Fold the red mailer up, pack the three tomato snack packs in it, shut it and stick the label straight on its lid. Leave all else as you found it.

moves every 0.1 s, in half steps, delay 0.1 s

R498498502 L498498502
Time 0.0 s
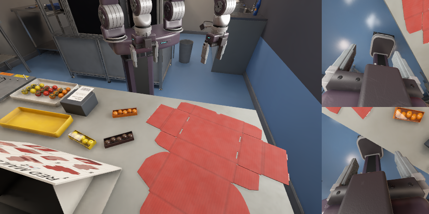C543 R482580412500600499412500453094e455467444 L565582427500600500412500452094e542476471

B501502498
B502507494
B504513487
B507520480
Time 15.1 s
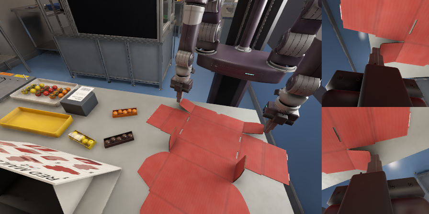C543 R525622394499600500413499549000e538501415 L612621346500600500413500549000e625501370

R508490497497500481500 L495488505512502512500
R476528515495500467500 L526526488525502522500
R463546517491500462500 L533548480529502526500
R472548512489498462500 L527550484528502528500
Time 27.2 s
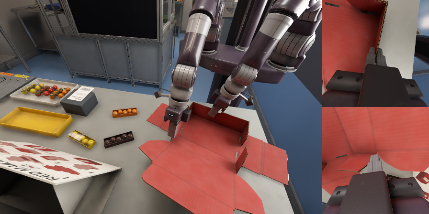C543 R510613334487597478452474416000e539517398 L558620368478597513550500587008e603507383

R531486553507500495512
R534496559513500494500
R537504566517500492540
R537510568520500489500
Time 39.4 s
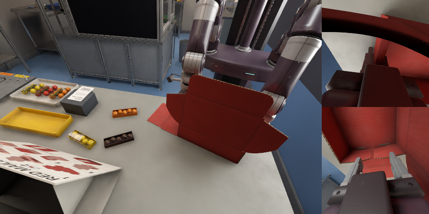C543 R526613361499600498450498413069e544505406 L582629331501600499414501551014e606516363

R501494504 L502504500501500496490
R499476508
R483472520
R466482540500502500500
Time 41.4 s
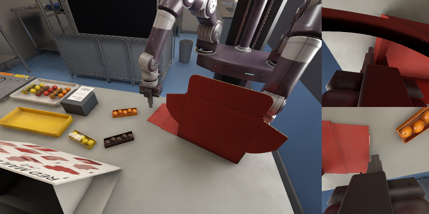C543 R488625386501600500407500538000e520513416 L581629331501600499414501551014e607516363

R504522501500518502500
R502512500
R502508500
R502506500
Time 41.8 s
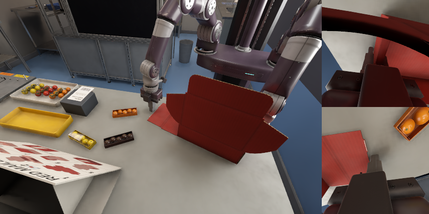C543 R488631386500600500414500552000e518517414 L581629331501600499414501552014e607516363

hold
hold
R504502501
R506500499
R510500499500500498500
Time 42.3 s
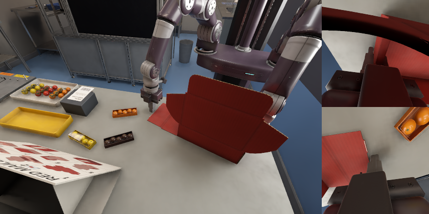C543 R489632386499600500414499552000e518518414 L581629331501600499414501551014e606516363

R510500499
R510500499
R510500499500502500500
R510500499
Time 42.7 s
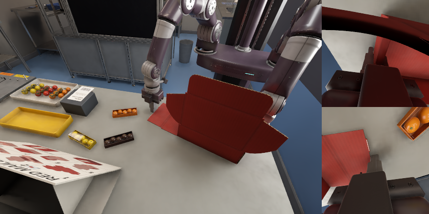C543 R490632385500600500415500552000e519517414 L581629331501600499414501552014e607516363

R508498499
R508488499
R508474497
R511458493
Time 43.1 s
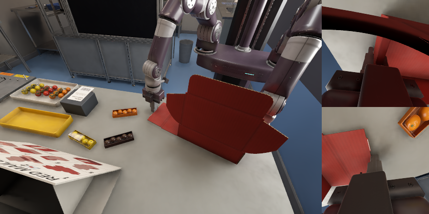C543 R491630385499600500415499553000e520516414 L581630330501600499414501552014e607516363

R518446490
R526446488
R531452484
R531464484
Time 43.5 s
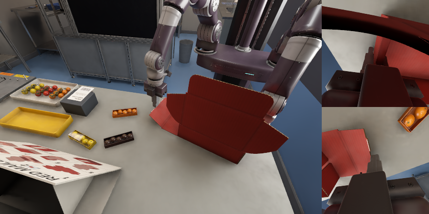C543 R494619383499600500415499553000e524509416 L582630330501600499414501552014e607516363

R522480487497500495500
R495506503488500486500
R469534520479500477500
R460556525476500472500
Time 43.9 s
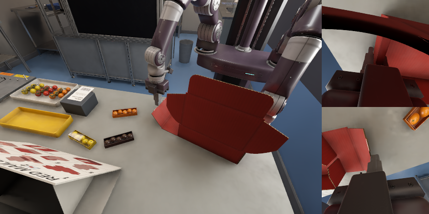C543 R495618383506600495415508553000e525507417 L582630330501600499414501552014e607516363

R467562520474502472500
R485546508472502472500
R505520497471502474500
R518474488475504476500
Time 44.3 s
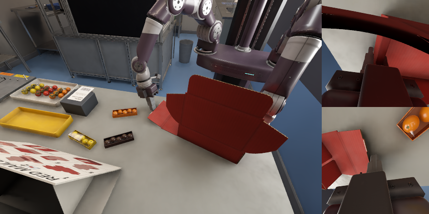C543 R490629386527593476420535549000e511519422 L581630331501600499414501552014e607515363

R526438486481504479520
R531426482488502488500
R535432481495500495540
R540444477500500498525
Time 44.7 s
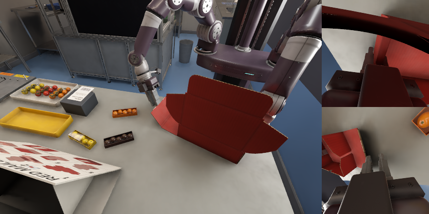C543 R495617382536586465426550546033e511515426 L581630331501600499414501552014e607516363

R542458476500500498529
R544472476496500497500
R546482474493500493505
R553492471490502486500
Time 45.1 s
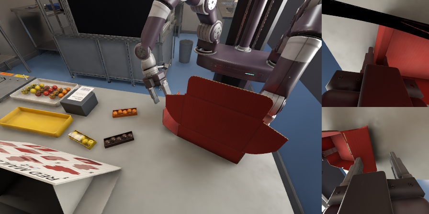C543 R504609377537585463427551545075e518508425 L581630331501600499414501552014e607516363

R557498468484502482500
R555512469484502482500e491520479 Le496506499
R548526473488502484500
R540530477493502491500
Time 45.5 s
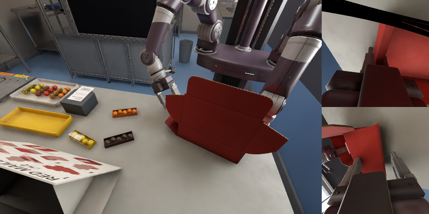C543 R515611370547576455435564541075e519509422 L581630331501600499414501552014e607516363

R535524481496500497500
R535502483
R534484485500500500496
R533478482500500500500
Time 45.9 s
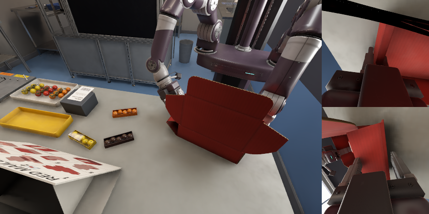C543 R523614365549573453437567539074e520512418 L581630331501600499414501551014e607516363

R533482482500498500497
R533488482502498502500
R531496482503500505500
R524508485510498514500
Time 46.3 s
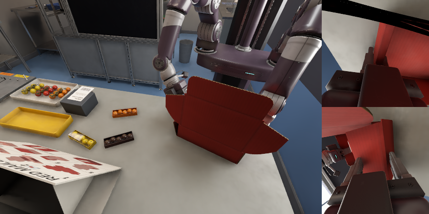C543 R530610361548575454436566539069e526509416 L581630331501600499414501551014e607516363

R517522492519496523505 L504504503
R510532497524496528500
R504536501524496528500
R500538502524496528500
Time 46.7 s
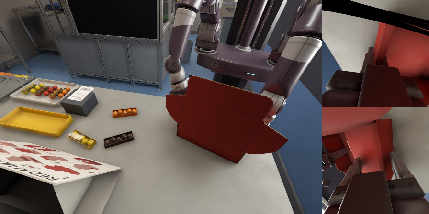C543 R533616359535587467425548546074e533507412 L581630331501600499414501551014e607516363

R497538504526498528496
R493536505526498530500
R491534507524498530487
R489528508524498528500
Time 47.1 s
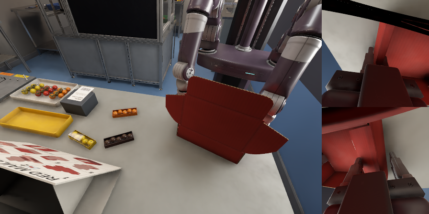C543 R532624360517597485417522551060e538509404 L581630331501600498414501551014e607516363

R486522510524498528486
R484514510515500520500
R486508510508500511485
R489508508
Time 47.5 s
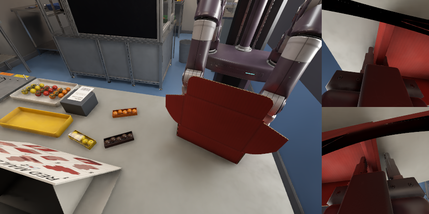C543 R529628361501600499415501553036e543513399 L581630331501600498414501551014e606516363

R488512510503500505486
hold
R488514510505502507490
R490514511505502507490
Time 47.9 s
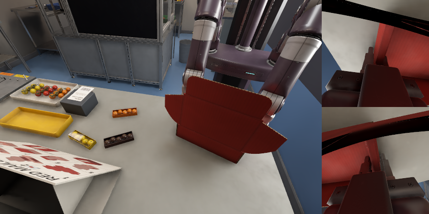C543 R529628361500600499415501552024e543513399 L581630331501600499414501551014e606516363

R493514509505500505490
R493514509505500505490
R495514507503500505490
R495514507503500505491
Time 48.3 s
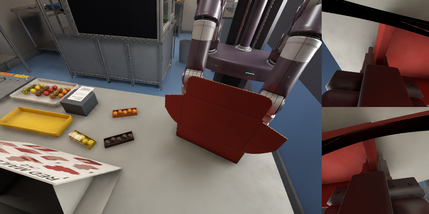C543 R528628362499600499415500552016e543513399 L581630331501600499414501551014e606516363

R497514508503500505492
R497514506503500505492
R497514506504500503492
hold
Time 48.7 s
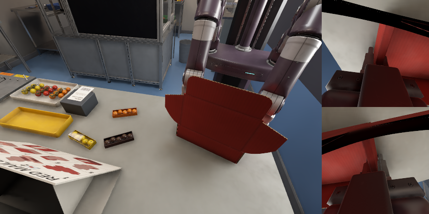C543 R528628362499600500415499552015e543513399 L581630331501600499414501551014e606516363

hold
R497514506504502503493
R497514506504502503510
R499512504
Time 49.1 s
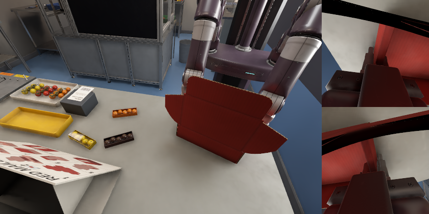C543 R528628362499600500415499553015e543513399 L581630331501600499414501551014e606516363

R502504500502500502500
hold
R502498502
hold
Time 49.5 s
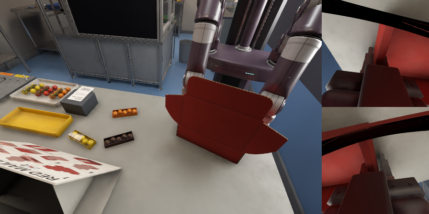C543 R528629362498600501415497553023e543514398 L581630331501600499414501551014e606516363

hold
R500500502500500500476
hold
R500498502
hold
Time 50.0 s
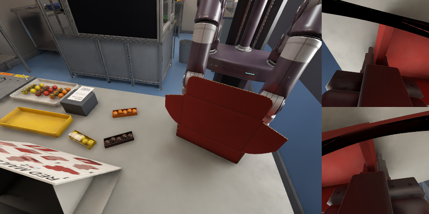C543 R528630362498600501415498552013e543514398 L581630331501600499414501551014e606516363

hold
hold
R497504504502500502504
R497508504
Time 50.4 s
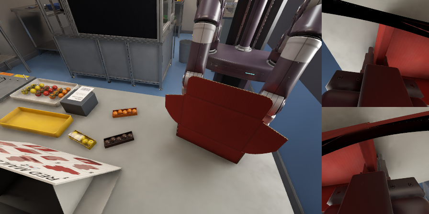C543 R528630362499600501415499552013e543514398 L581630331501600499414501551014e606516363

R497514504
R497520504
R497522504
hold
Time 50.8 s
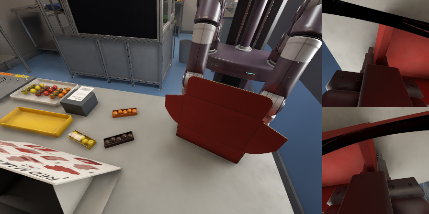C543 R528630362498600500415498552014e542515398 L581630331501600499414501551014e606516363

R497512504
R499504506
hold
hold
